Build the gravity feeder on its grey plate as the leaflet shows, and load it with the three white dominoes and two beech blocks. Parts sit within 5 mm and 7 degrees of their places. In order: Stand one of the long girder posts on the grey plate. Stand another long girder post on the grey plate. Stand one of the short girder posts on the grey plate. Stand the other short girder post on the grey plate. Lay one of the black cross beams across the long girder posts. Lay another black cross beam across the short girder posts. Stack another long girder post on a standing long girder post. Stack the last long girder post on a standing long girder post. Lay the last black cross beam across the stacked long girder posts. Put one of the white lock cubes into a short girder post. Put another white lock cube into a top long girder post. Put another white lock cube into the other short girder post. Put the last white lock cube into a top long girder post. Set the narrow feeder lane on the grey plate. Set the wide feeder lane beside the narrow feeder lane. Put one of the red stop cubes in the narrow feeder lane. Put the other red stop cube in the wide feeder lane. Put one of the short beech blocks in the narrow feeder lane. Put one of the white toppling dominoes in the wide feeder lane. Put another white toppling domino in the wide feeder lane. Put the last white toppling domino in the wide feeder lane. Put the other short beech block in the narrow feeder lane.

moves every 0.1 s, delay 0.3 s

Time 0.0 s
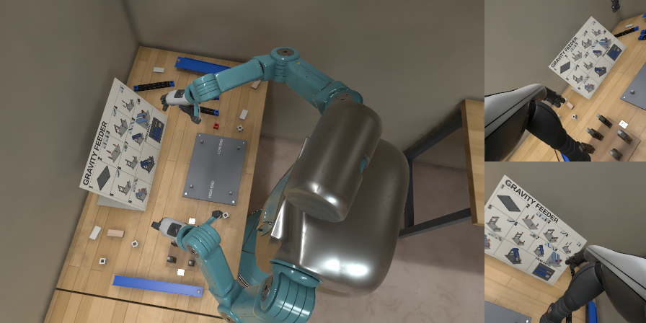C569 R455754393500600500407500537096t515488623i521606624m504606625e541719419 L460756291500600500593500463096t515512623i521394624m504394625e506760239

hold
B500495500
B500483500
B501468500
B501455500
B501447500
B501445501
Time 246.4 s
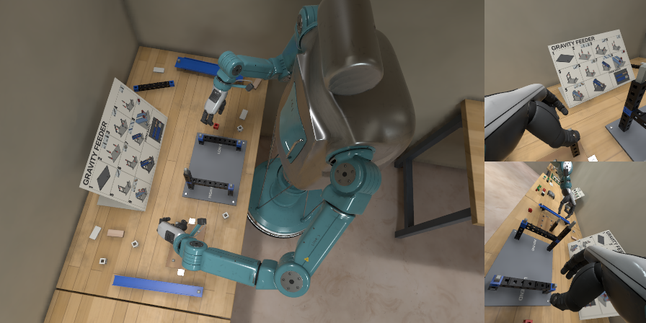C569 R485775401500600500437500422041t515518624i521575625m504575625e552762450 L453786304507586550599501484022t515479625i515427625m507457574e542729260

L499519500i500501500
L500516501
L501515501
L501513501
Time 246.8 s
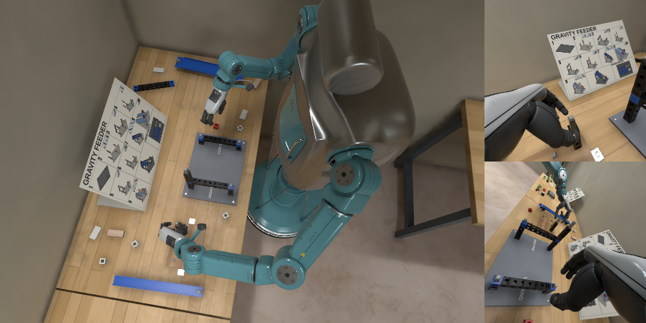C569 R485775401500600500437500422041t515518624i521575625m504575625e552762450 L453797303508586550599501484022t515479625i515427625m507457574e540734265

L500511501
L500507501
L500503500
L500501499
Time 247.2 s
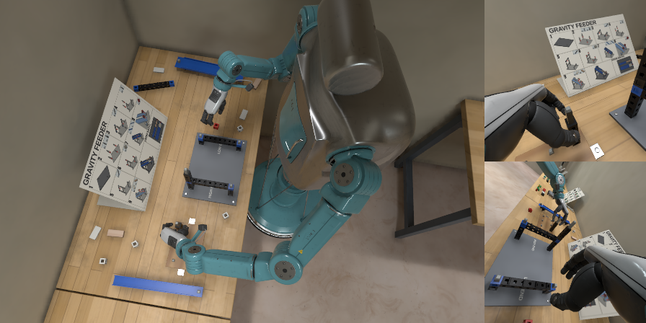C569 R484775401500600500437500422041t515518624i521575625m504575625e552762450 L453802303507587550599501484022t515479625i515428625m507457574e540737268

hold
hold
L500499501500500499500t500497500i500502500
L500498502t500496499
L500498502t501492498i501506499m500500498
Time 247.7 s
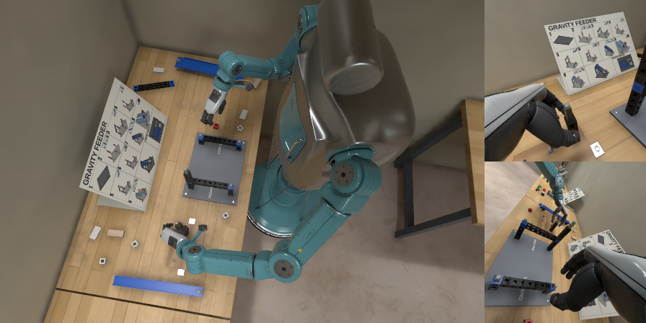C569 R485775401500600500437500422041t515518624i521575625m504575625e552762450 L453804303507587549599501484022t515479625i515428625m507457574e539738270

Lt500496500i500504500m499500500
hold
Lt499499501i499502501m500500501
Lt500497500i500504500
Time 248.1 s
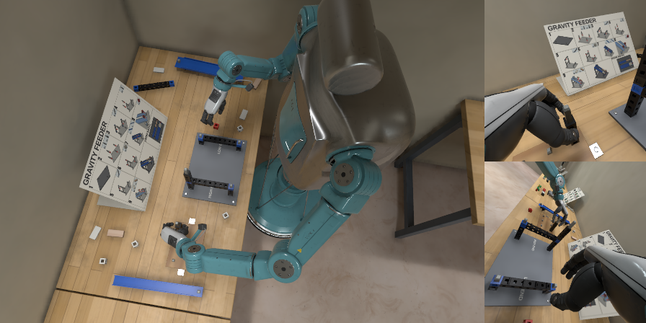C569 R484775401500600500437500422041t515518624i521575625m504575625e552762450 L453803304508587549599500484016t515475624i515430625m507457574e539737269

Lt500495500i500505500
Li500506500
Lt500496500i500505500
Lt500498499i500502499
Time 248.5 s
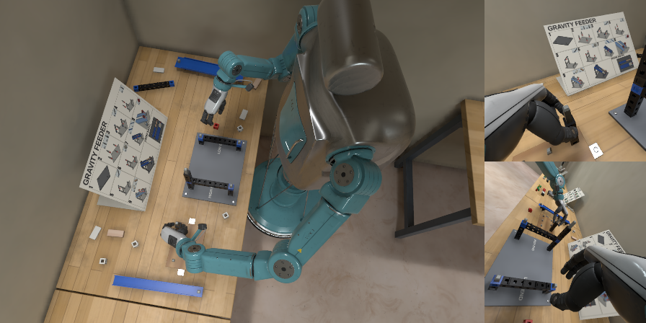C569 R484775401500600500437500422041t515518624i521575625m504575625e552762450 L453803304508587549599500484012t515472624i515434626m506457574e539737269

Lt500494498i501505498m500500498
Lt500492497i501507497m500500497
Li501507498m500500497
Li501507498m500500497
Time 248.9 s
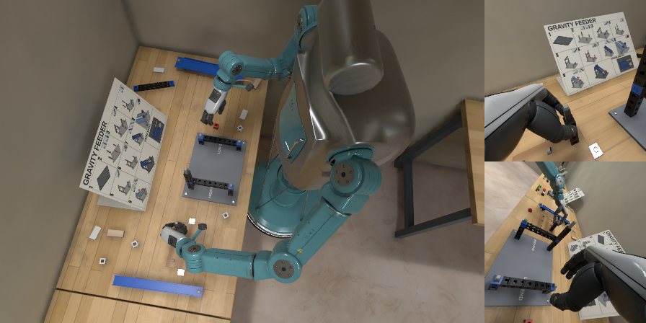C569 R485775401500600500437500422041t515518624i521575625m504575625e552762450 L453803304508587549599500484008t515469625i515437626m506457574e539737269

Lm500500497
Lm500500497
hold
Lm500500497
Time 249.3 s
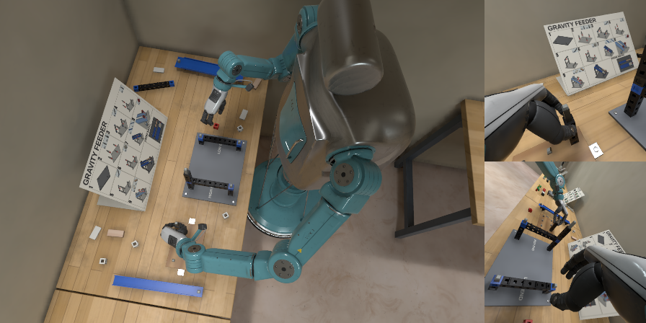C569 R485775401500600500437500422041t515518624i521575625m504575625e552762450 L453803304508587549599500484006t515468624i515438625m507456570e539737269

L500498500
L500495500t501493498m500500497
L500493499
L500493500t501493499m500499498
L500491500
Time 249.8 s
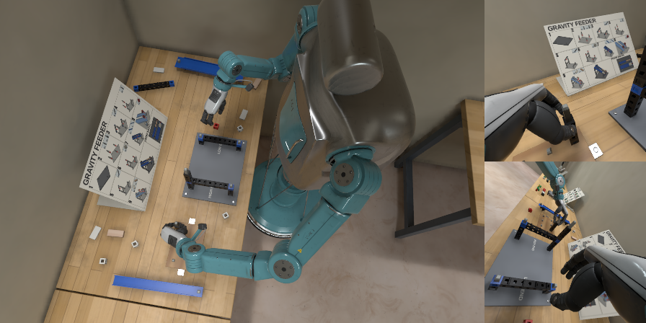C569 R484775401500600500437500422041t515518624i521575625m504575625e552762450 L453803304508587549599500484007t515468624i515438625m507456566e539737269

L501486500e502491490
L501482499
L500480500
L499485501
